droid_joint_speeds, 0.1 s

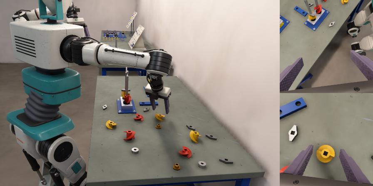R joints 90 73 -116 112 -118 46 42, 484 -355 62, 41 6 -91, 14 -99 0, 72. L joints 113 66 -91 101 -57 92 -49, 421 250 349, 0 -42 -91, -100 0 0, 128. Torso joints 364. Base. Camera -541 -990 629, 74 57 -37, 62 -78 5

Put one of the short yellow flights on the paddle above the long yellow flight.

[-0.23, -0.11, -0.04, -0.15, -0.20, -0.21, 0.14, 0.44, 0.00, 0.00, 0.00, 0.00, 0.00, 0.00, 0.00, 0.00, 0.000, 0.000, 0.000, 0.00]
